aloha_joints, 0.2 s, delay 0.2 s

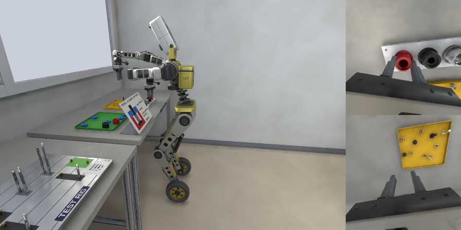R joints 106 20 -96 68 -76 95 -136, 530 -102 214, 0 0 -100, -9 100 0, 40. L joints 84 -19 -98 84 -95 84 -96, 276 -175 38, 0 0 -100, 34 94 0, 38. Torso joints 377. Base. Camera -151 1414 449, 12 -93 -34, -99 -13 0
[1.464, -0.330, -1.703, 1.467, -1.665, 1.467, -1.682, 0.35, 1.858, 0.343, -1.672, 1.194, -1.322, 1.667, -2.380, 0.36, 0.377, 0.000, 0.000, 0.000]

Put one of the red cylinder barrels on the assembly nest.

[1.464, -0.330, -1.704, 1.467, -1.665, 1.466, -1.682, 0.51, 1.858, 0.343, -1.672, 1.194, -1.322, 1.667, -2.380, 0.36, 0.377, 0.000, 0.000, 0.000]
